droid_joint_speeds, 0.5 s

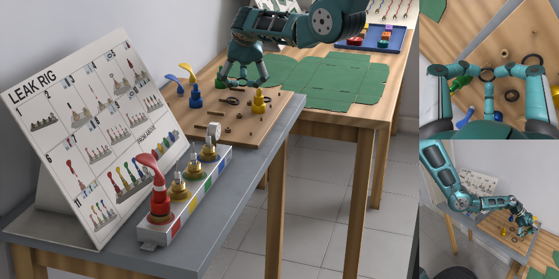R joints 43 12 71 -50 -46 -114, 361 -385 26, 5 -30 -95, -8 95 -30, 28, tips 0 -25 136, 16 9 136, -20 12 136. Torso joints 842. Base. Camera 262 1167 605, 11 -90 -43, -99 -12 0

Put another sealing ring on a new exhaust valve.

[0.00, -0.01, 0.06, 0.06, -0.04, -0.08, 0.91, 0.000, 0.000, 0.000, 0.000, 0.000, 0.000, 0.000, 0.000, 0.000, 0.000, 0.000, 0.000, 0.000]
